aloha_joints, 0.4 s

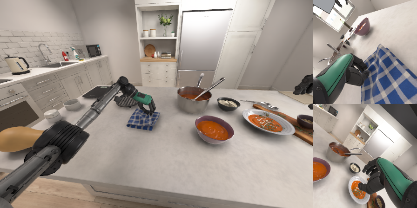R joints 116 104 -82 122 -90 54 -168, 466 -393 250, 42 8 -91, 90 14 42, 35, tips 15 22 125, 21 72 126, 4 73 125, -12 73 122, -28 74 109. L joints 73 19 -37 48 87 -89 -82, 632 122 30, 12 -16 -98, 11 98 -14, 0, tips 17 -45 121, 21 -60 125, 4 -58 124, -12 -55 122, -28 -57 110. Torso joints 240. Camera 150 11 403, 84 11 -53, 12 -99 -2
[1.281, 0.339, -0.646, 0.842, 1.511, -1.556, -1.425, 0.00, 0.017, -0.045, 0.121, 0.021, -0.060, 0.125, 0.004, -0.058, 0.124, -0.012, -0.055, 0.122, -0.028, -0.057, 0.110, 2.029, 1.811, -1.423, 2.125, -1.578, 0.942, -2.927, 0.37, 0.015, 0.022, 0.125, 0.021, 0.072, 0.126, 0.004, 0.073, 0.125, -0.012, 0.073, 0.122, -0.028, 0.074, 0.109, 0.240]

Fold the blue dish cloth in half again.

[1.304, 0.336, -0.645, 0.841, 1.509, -1.575, -1.408, 0.00, 0.020, -0.068, 0.108, 0.020, -0.039, 0.117, 0.005, -0.050, 0.121, -0.012, -0.053, 0.122, -0.028, -0.055, 0.110, 2.029, 1.811, -1.423, 2.125, -1.578, 0.942, -2.927, 0.37, 0.015, 0.022, 0.125, 0.021, 0.072, 0.125, 0.004, 0.073, 0.125, -0.012, 0.073, 0.122, -0.028, 0.075, 0.109, 0.240]
